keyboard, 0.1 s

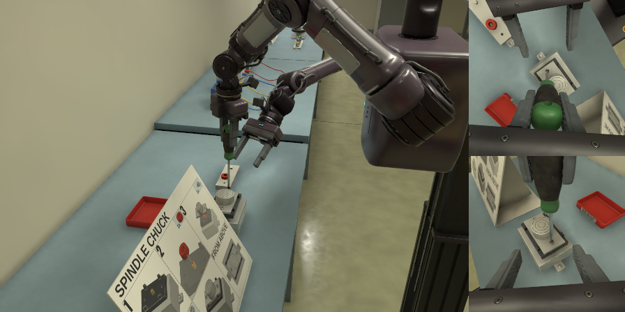R 34 576 1121, -51 61 -60, -76 0 65, 70. L -15 496 1079, 0 100 0, 59 0 -81, 31. Base. Camera 741, 0 45 89, 100 0 0

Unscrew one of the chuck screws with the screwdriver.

L> f1 x31
